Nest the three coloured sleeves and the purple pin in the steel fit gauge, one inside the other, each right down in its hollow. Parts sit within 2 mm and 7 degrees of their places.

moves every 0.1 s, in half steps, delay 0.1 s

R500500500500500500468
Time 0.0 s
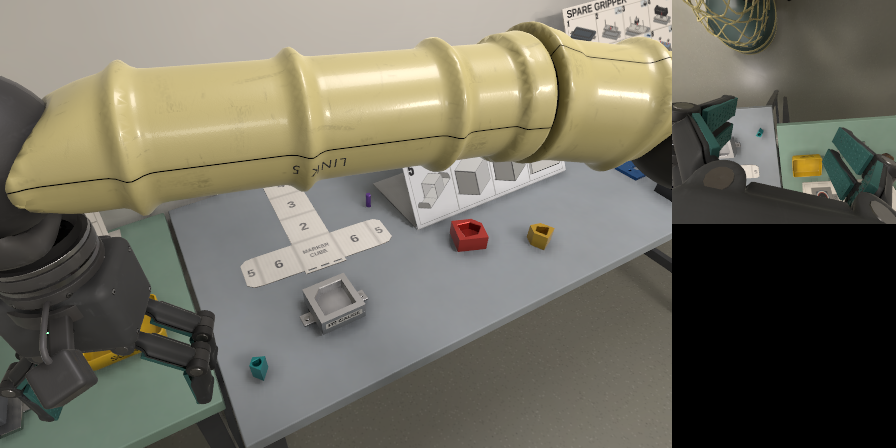C542 R449590295500600500400500491112e565548322

R510502512500506500500
R527508530500514500500
R551516554500526500500
R571524576500540500500
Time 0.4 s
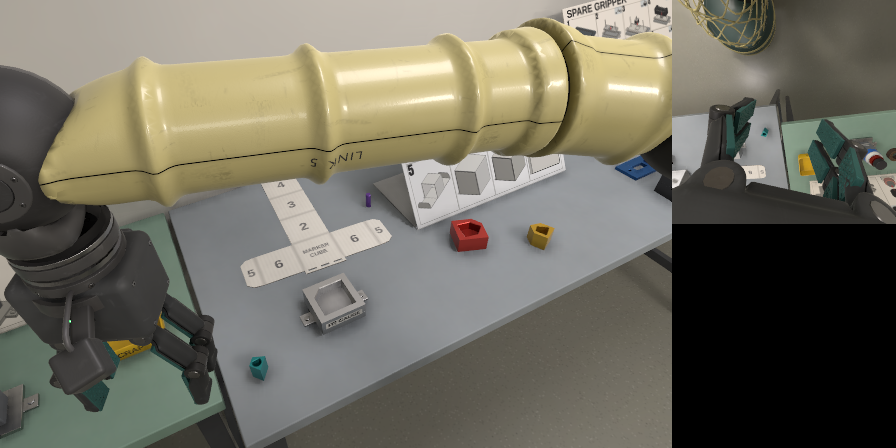C542 R452591300500600500400500499080e568548324

R582530588500550500500
R585532592500556500500
R584532594498562499500
R584532594498566499500
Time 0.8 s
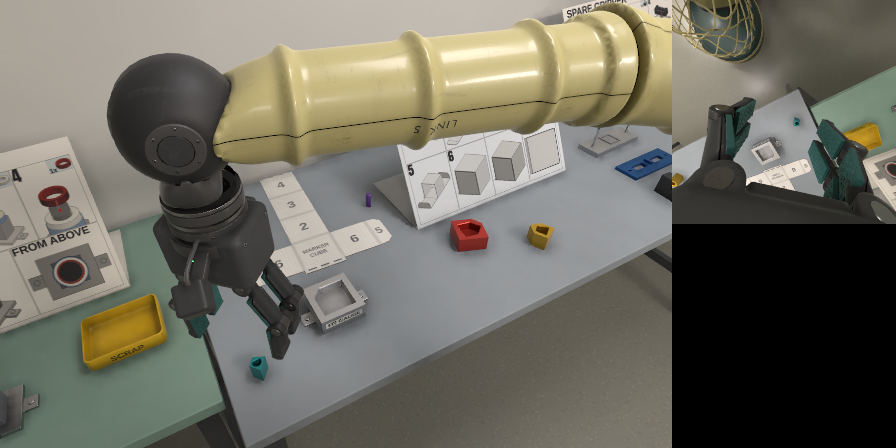C542 R470598319500600500407500537080e586548334

R584534594500570500500
R584532594500574500500
R585530592501576498500
R584530594501576498500
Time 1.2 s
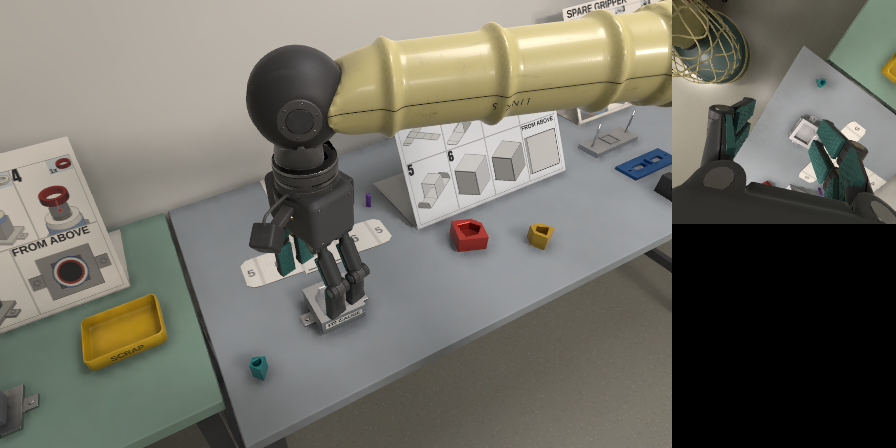C542 R488605339499600500439500579080e607548341

R584532594500578500500
R583532596500580500500
R584532594500580500500
R583530591501580498500
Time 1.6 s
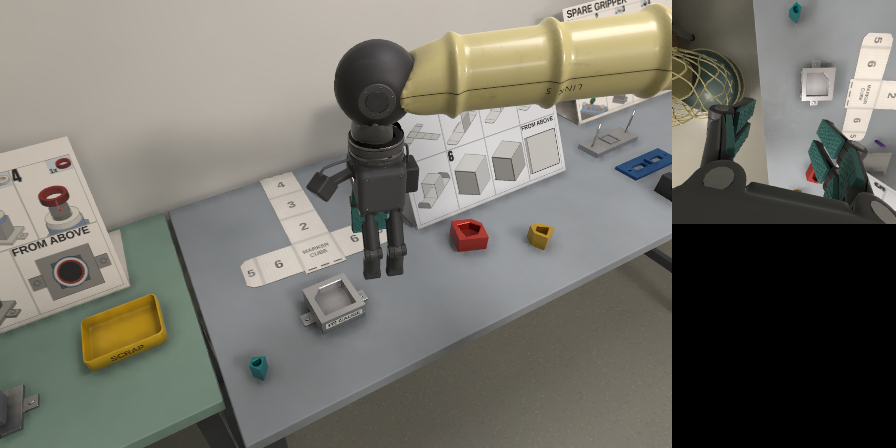C542 R507612359500600500494500600080e624548343

R584530594501578498500
R583530596500576500500
R583532596500576500500
R584534594501574498500
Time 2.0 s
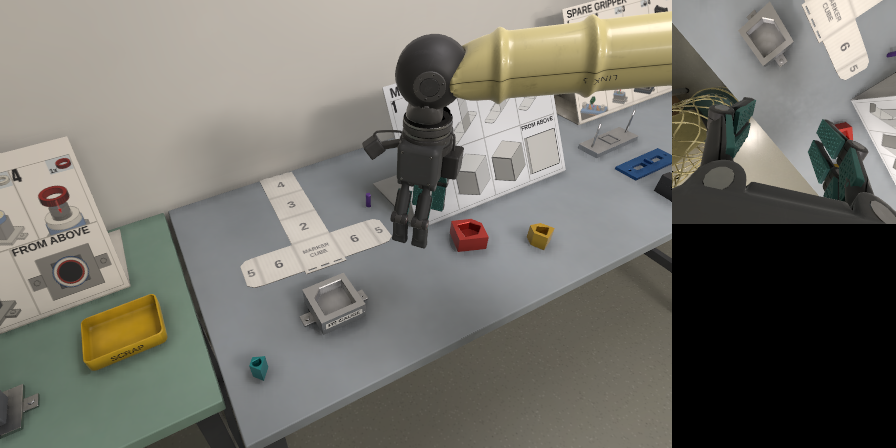C542 R525619380500600499550501587080e638548343

R582538593503572499500
R581544587503568499500
R578558584500564500500
R572572578500558500500
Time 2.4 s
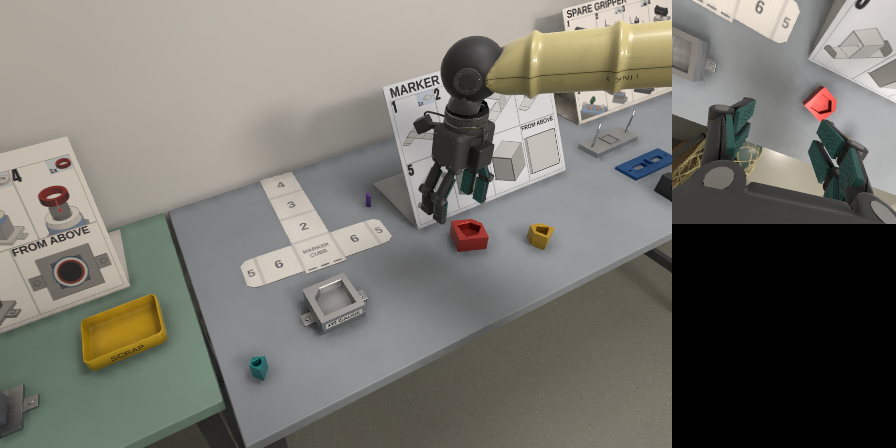C542 R543628399500600500587500549080e647551344

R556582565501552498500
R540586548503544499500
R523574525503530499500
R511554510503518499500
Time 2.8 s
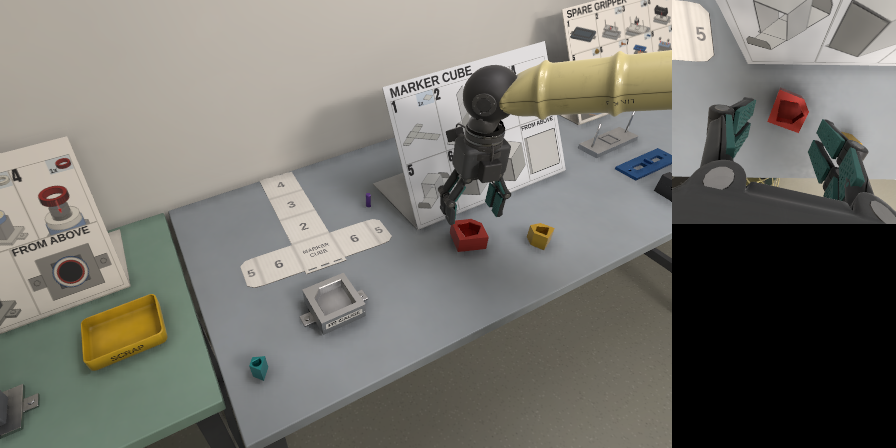C542 R554646412500600499599500514080e651558346

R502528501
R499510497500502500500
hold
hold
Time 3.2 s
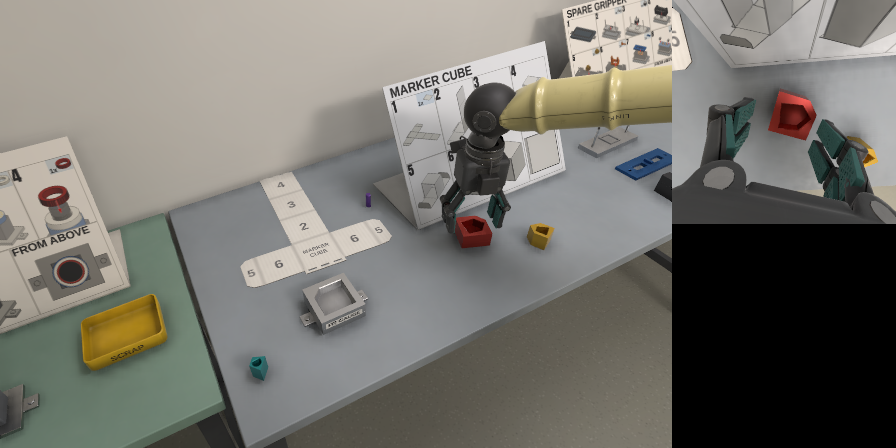C542 R555651413500600500600500508080e651561347

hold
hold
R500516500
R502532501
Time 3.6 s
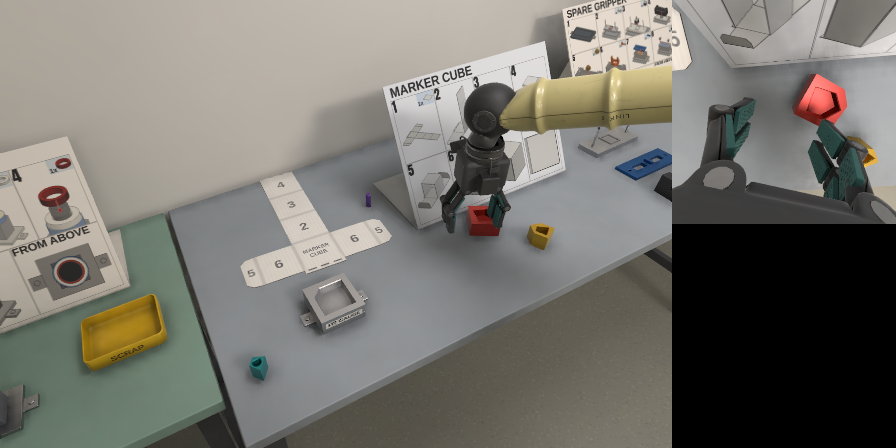C542 R555651413500600500600500509080e651561347

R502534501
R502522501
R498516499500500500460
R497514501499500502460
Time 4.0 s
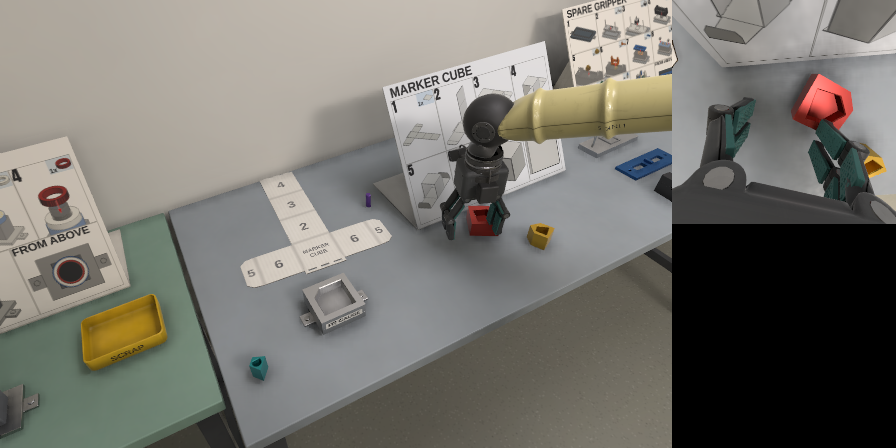C542 R556656413501600501600499508081e650563348

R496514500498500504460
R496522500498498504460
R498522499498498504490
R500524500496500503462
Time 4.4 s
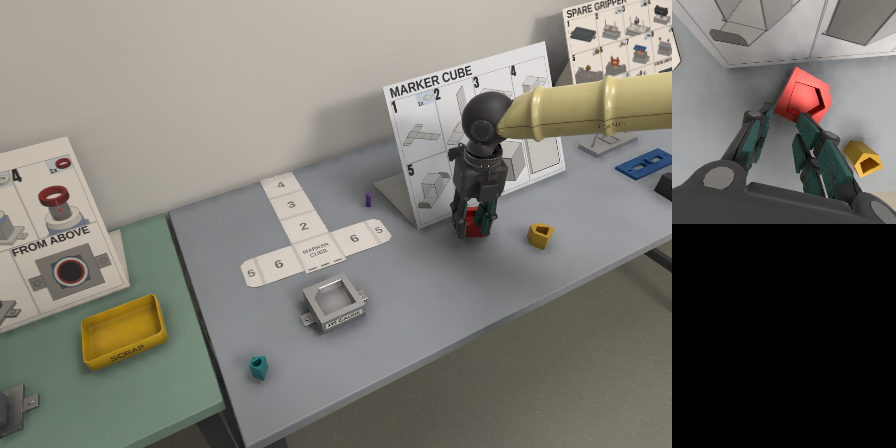C542 R555654413501600502600499509023e650562348

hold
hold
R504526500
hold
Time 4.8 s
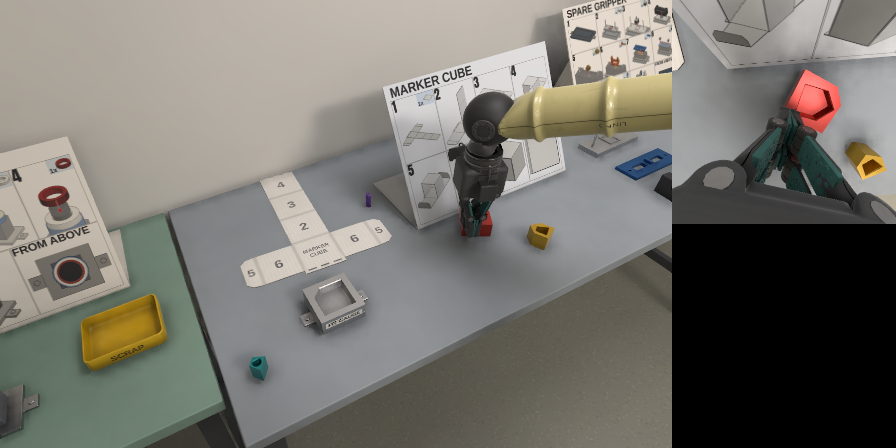C542 R555655413500600501600500509000e650563348

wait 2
R504490505496504498500
R509460514496508498540
R519454537499516502540
R529474552500524500540
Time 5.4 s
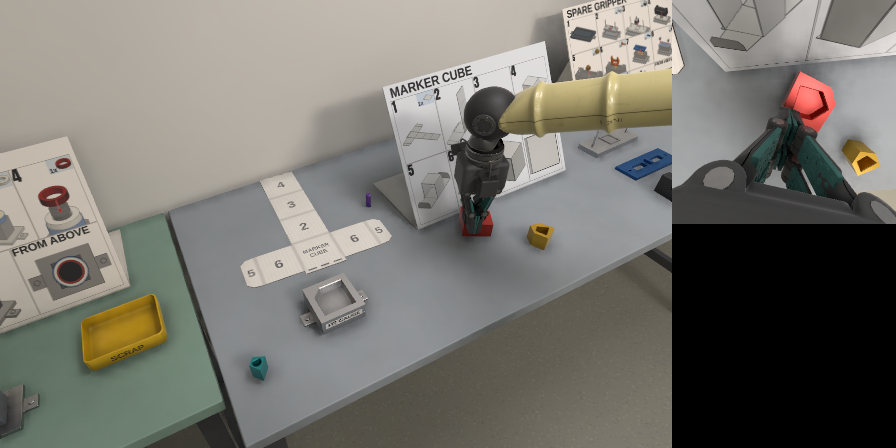C542 R556652414500600500600500506003e651561347

R524506544498520499540
R512524524500512500537
R502518505
hold
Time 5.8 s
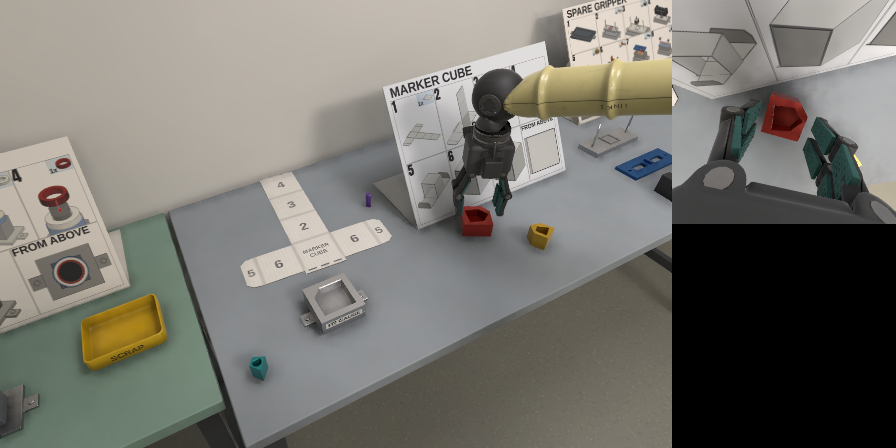C542 R561651423500600499600500492079e650563348

hold
hold
R500516500
R501530498
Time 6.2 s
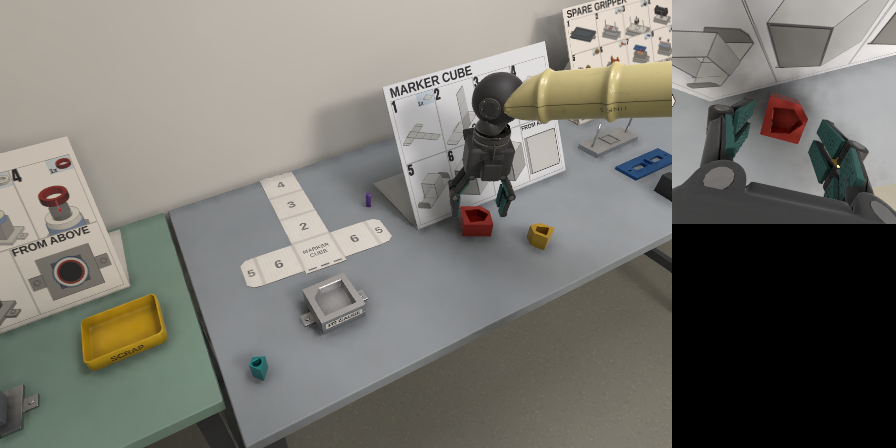C542 R561651423500600500600500492080e650563348

R500532500
R500524500
R500512500
hold
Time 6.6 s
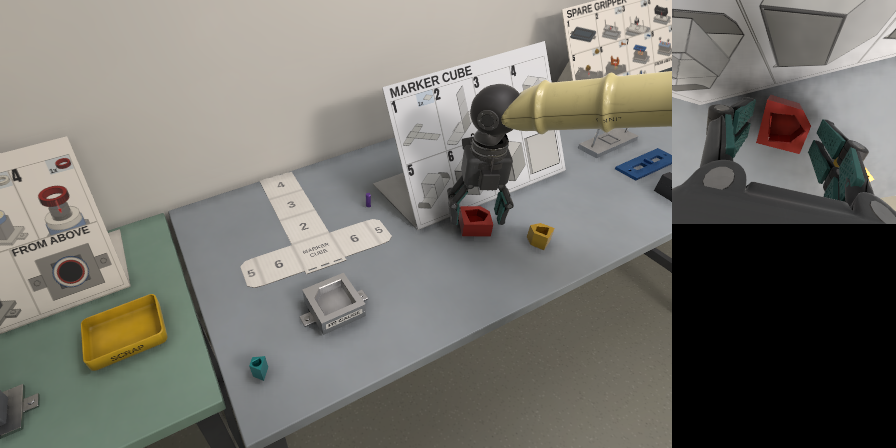C542 R561657423500600500600500492080e650566349

hold
R498500499500500500460
R498500499500500500460
R500498500500500500460
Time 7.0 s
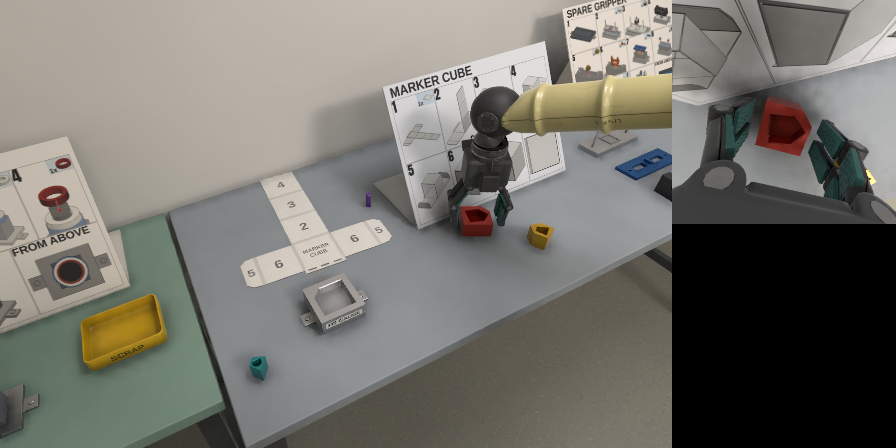C542 R561658423500600500600500492080e650566349

R500498500500500500460
R501500498500500500490
R498500499500500500490
R500500500500500500490
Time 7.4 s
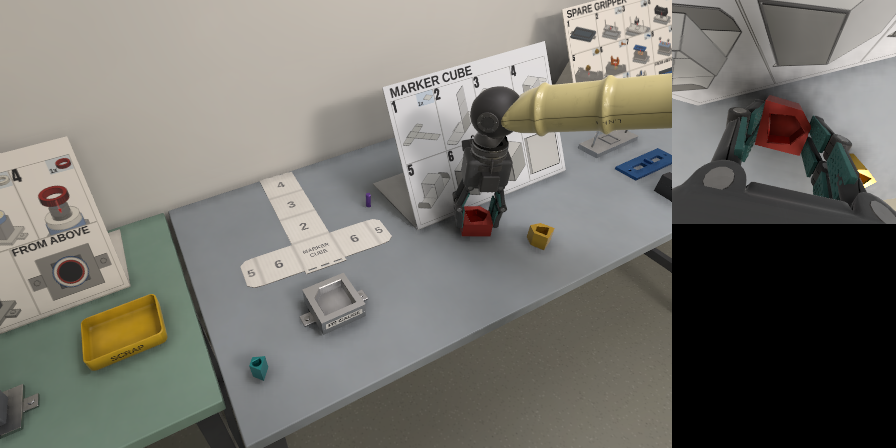C542 R561658423500600500600500492058e650566349

hold
hold
R500478500
R500456500
R501444498
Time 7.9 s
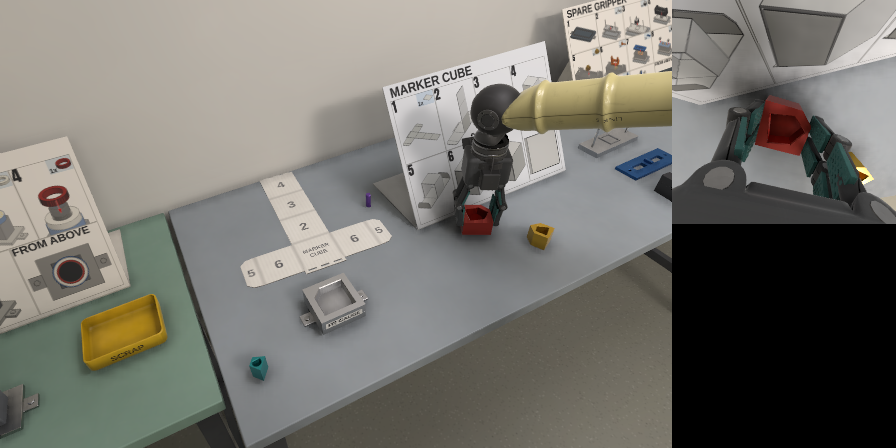C542 R561655423500600500600500492058e650565349

R499452497
R498470499
hold
hold
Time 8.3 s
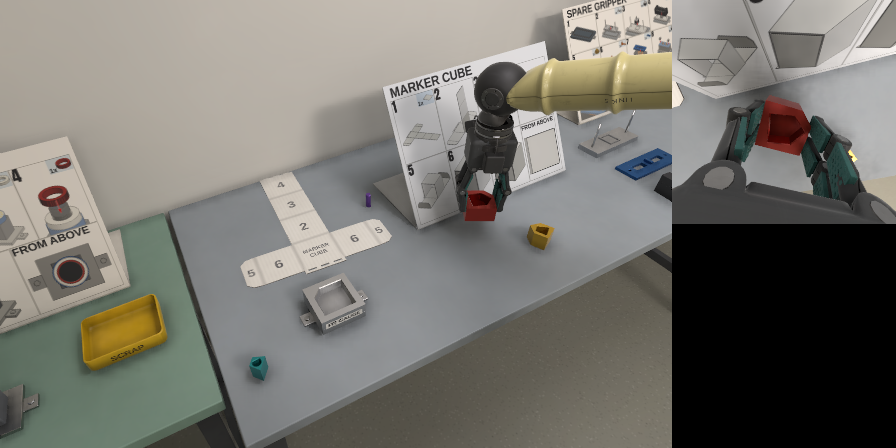C542 R561647423500600500600500492058e651561347

hold
R491476495500490500500
R478456486500476500500
R448452466500460500500
R422464446501446498500
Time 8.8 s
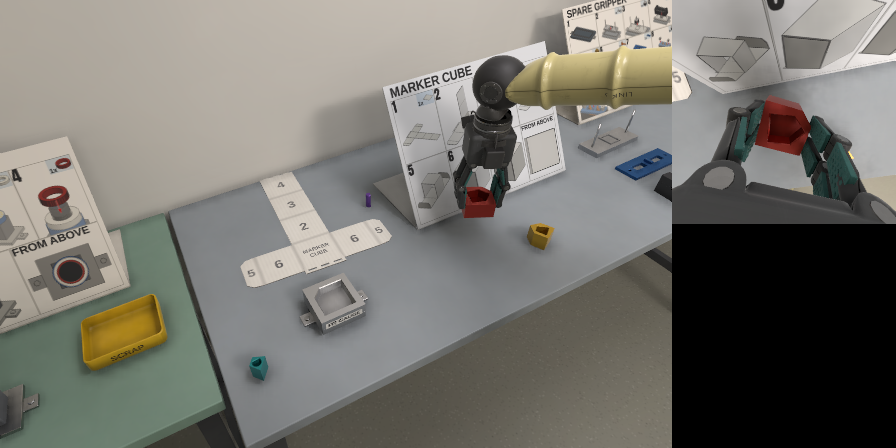C542 R559643422499600500600501500058e650559347

R404478438501432498500
R401490435498426499500
R406496437497424501500
R411496437499424502500
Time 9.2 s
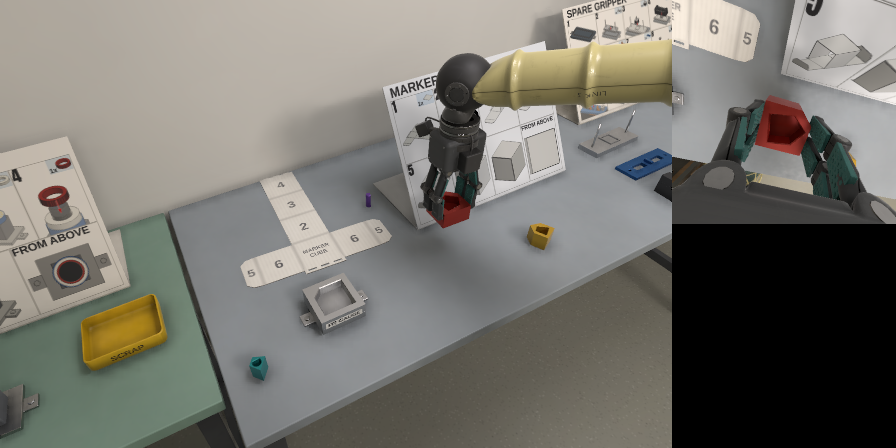C542 R540638409501600500589499546058e641558347

R414498439500424500500
R416498440500424500500
R413498441499424502500
R412496440499424502500
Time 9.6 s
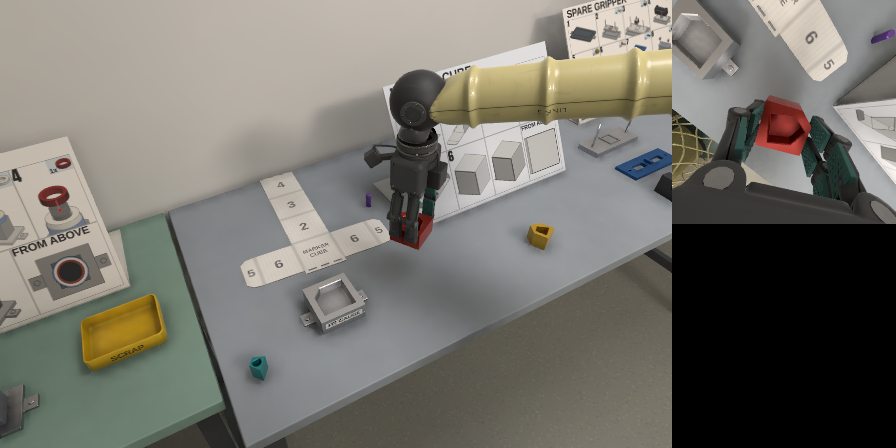C542 R521637396501600500549500587058e630560349

R408496438500424500500
R405500436500426500500
R406510435500430500500
R412522440500436500500
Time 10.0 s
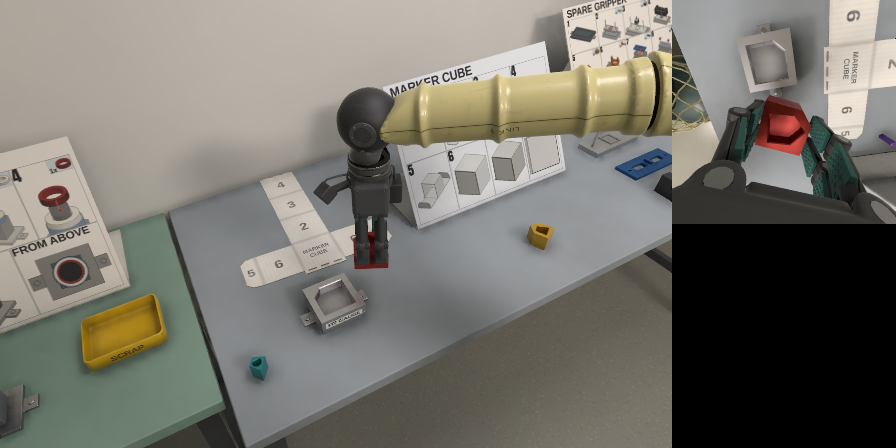C542 R501637383500600500494500600058e615564349

R435536457499452502500
R466544475499468502500
R489536490501484503500
R497522496
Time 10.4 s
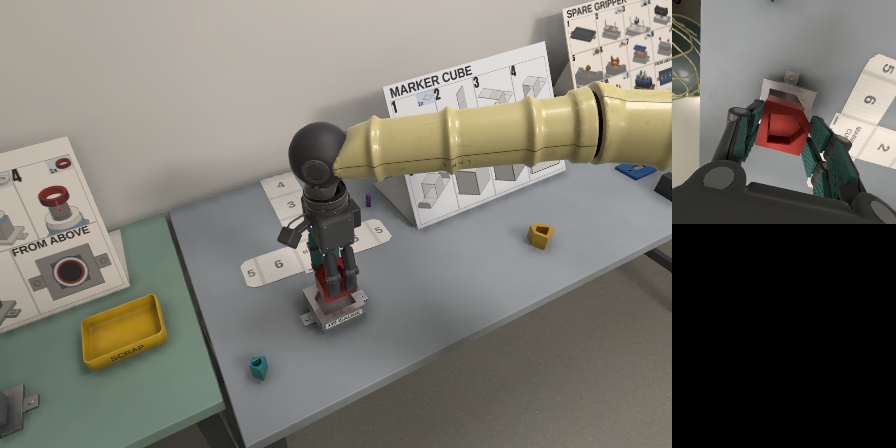C542 R487644374500600500458501591058e604570348

R500506500500500500500
hold
hold
hold
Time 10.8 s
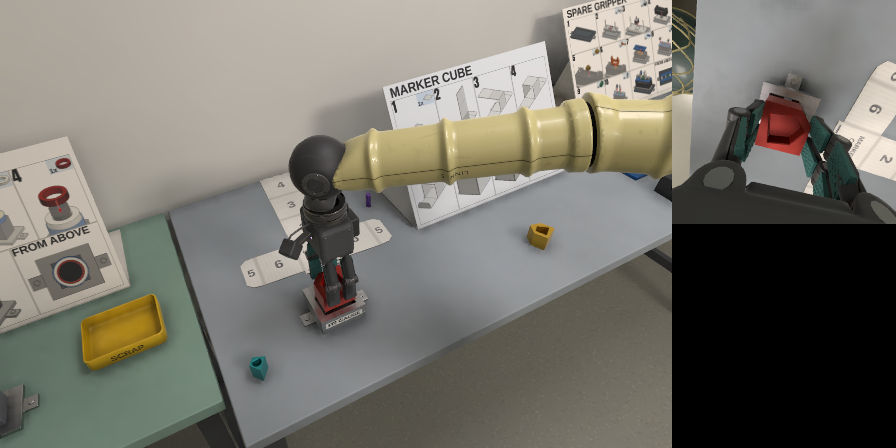C542 R487648373500600500456500590058e603572349

hold
R498500499
R498504499
R500510500
R500512500
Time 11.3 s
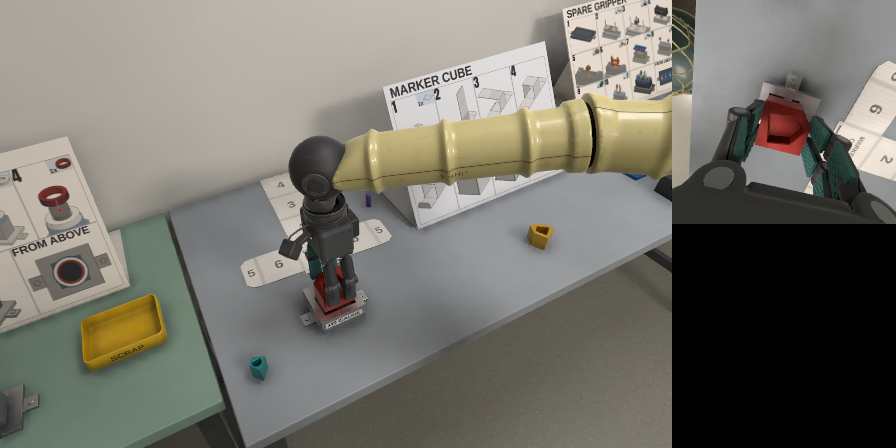C542 R487648373500600500456500590058e603572349

R501512498
R501508498
R500506500
hold
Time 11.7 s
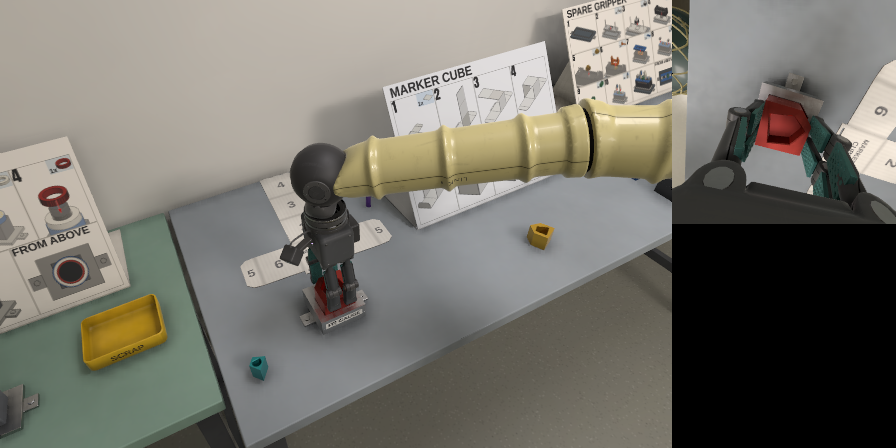C542 R487651373500600500456500590058e603573349

hold
hold
R501500498
R501504498
R500508500
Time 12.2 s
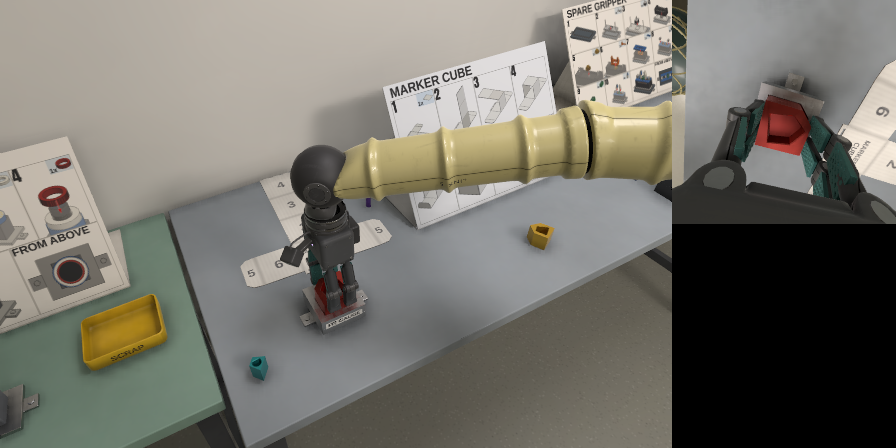C542 R487651373500600500456500590058e603574349

R500508500
R500506500
R501506498500500500515
hold
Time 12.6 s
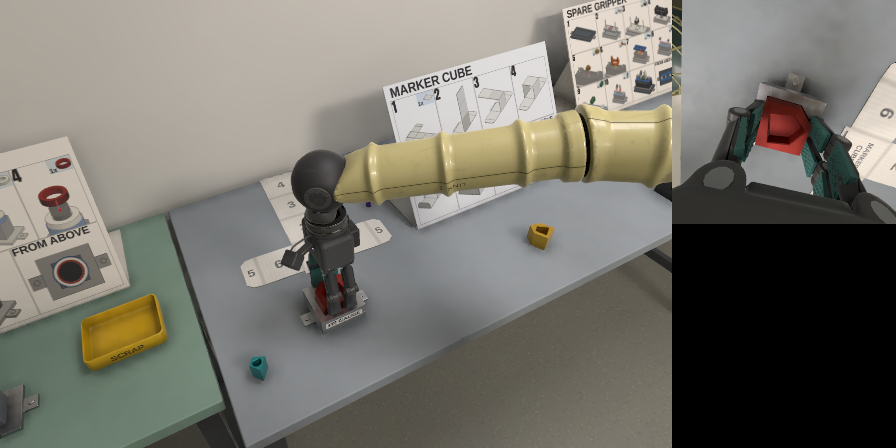C542 R487653373500600500456500590059e603575349

hold
hold
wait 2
R502476501
R509452505500504500485
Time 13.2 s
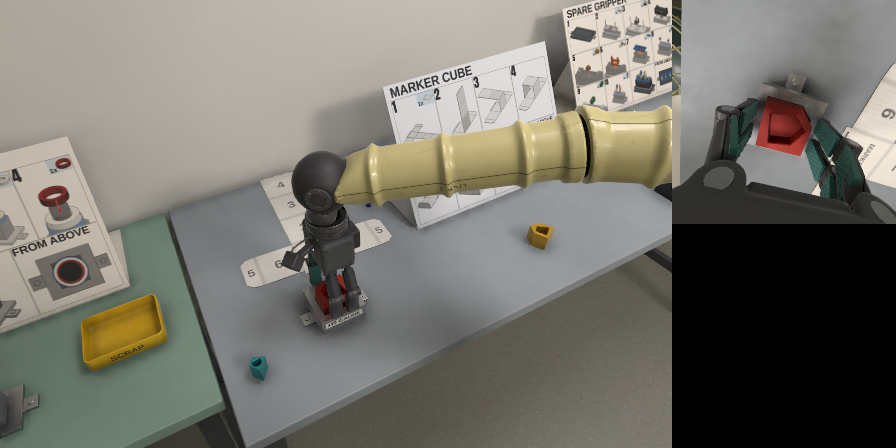C542 R487654373500600500456500590073e603575349

R532442512500510500500
R560450520500516500500
R590464531500524500500
R608482536500528500500
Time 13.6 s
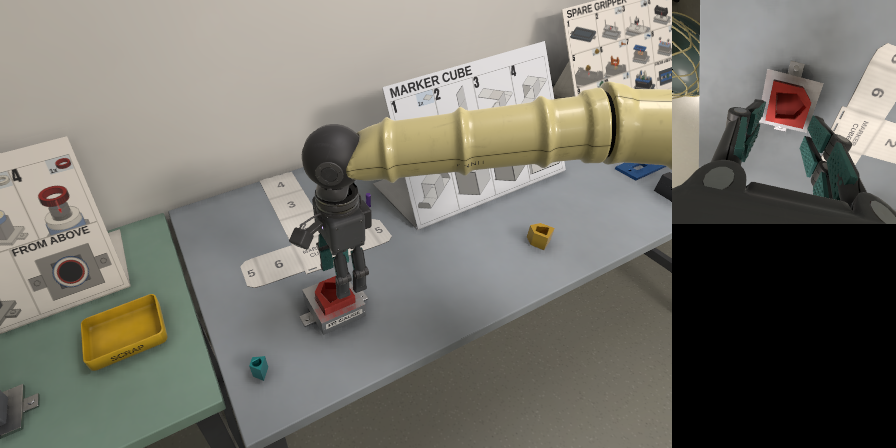C542 R494643376500600500463500593058e610569349

R617492539500532500500
R617498539498536499500
R619502540498538499500
R616502541498538499500
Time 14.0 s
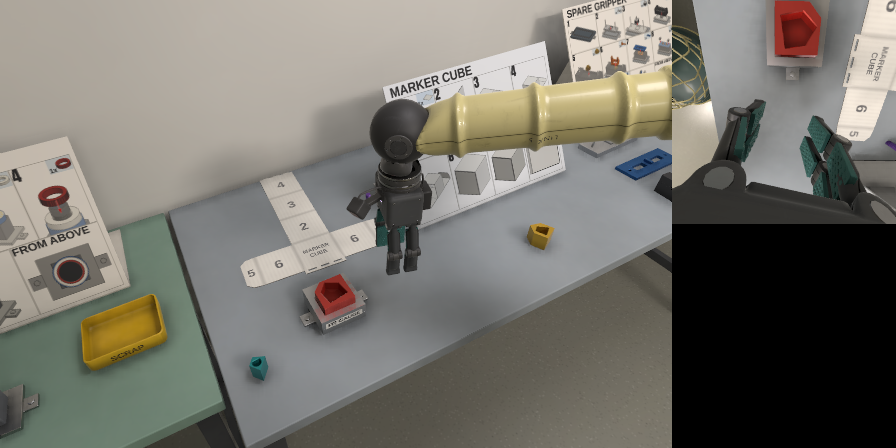C542 R518641384499600500486500599058e632565350

R615500542498540499500
R615498542501542498500
R616498541501540498500
R615500540498538499500
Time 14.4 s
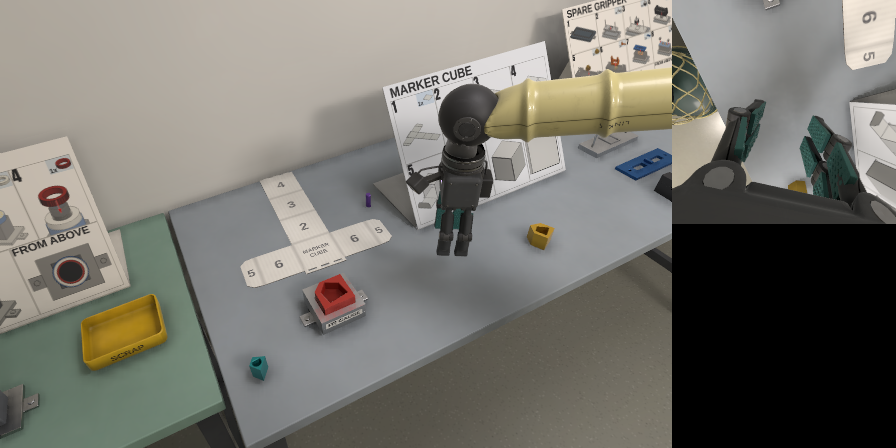C542 R543641393499600500515500599058e653563347

R615500540498538499500
R617502539501538498500e582504477
R617504539501534498500
R613510539500530500500
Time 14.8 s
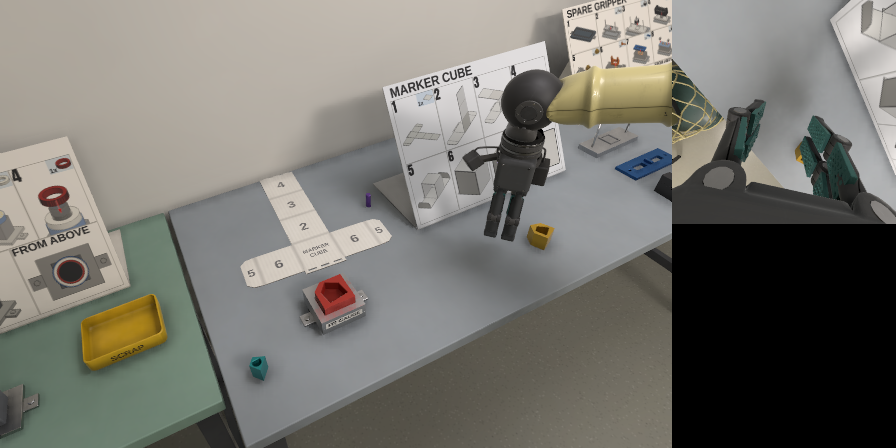C542 R568641401500600500543500590058e672562343

R595526534500526500500
R572538526498520499500
R542540515499512497500
R515530506501506498500
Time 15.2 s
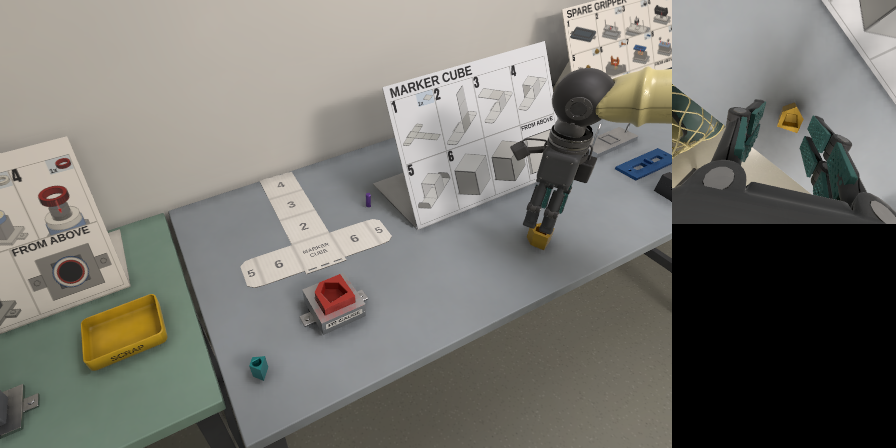C542 R589646408499600500560501580058e685566339

R500516500
hold
hold
R498516499
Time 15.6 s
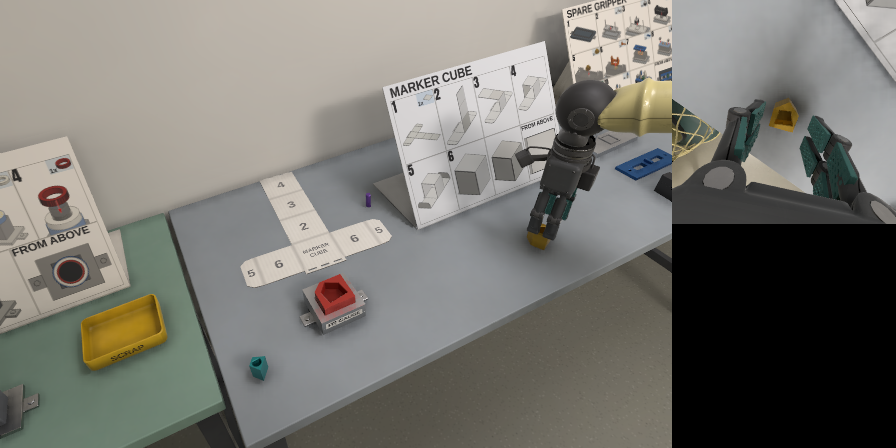C542 R591651409500600500562500579058e685567339

R498532499500502500500
R497536501
R497524501
R498512499
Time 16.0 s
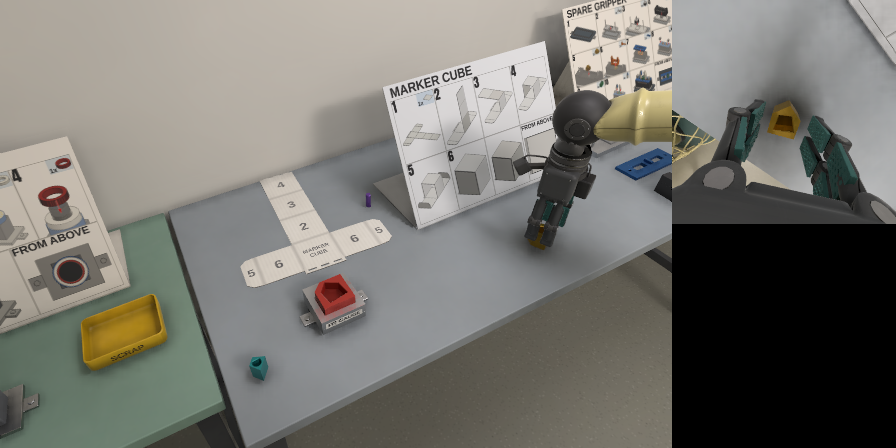C542 R591656409500600500562500578058e685569340

hold
hold
R500498500500500500460
R500498500500500500460
